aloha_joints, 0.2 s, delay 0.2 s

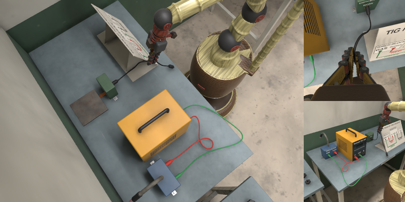R joints 26 -18 24 96 2 64 -4, 462 -206 1083, 23 -9 -97, -38 -92 -1, 4. Torso joints 38. Base. Camera 883 223 2136, -23 -25 -94, -66 75 -4
[0.461, -0.316, 0.425, 1.673, 0.027, 1.112, -0.076, 0.03, 0.038, 0.000, 0.000, 0.000]

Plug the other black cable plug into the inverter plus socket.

[0.425, -0.194, 0.387, 1.521, 0.020, 1.106, -0.026, 0.00, 0.038, 0.000, 0.000, 0.000]
